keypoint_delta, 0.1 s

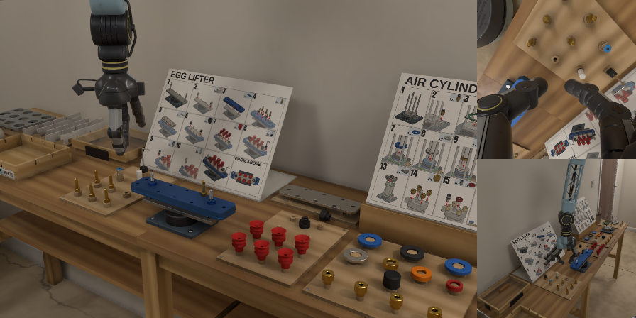R -290 448 1263, 0 100 0, -1 0 100, 22, tips 0 -24 176, 30 124 157, 0 21 178, -30 124 158. Base. Camera 1381, 0 36 93, 100 1 0

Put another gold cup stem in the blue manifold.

R471511518500501501499500501t500500500i500500501m500500500r500501500 B500500500
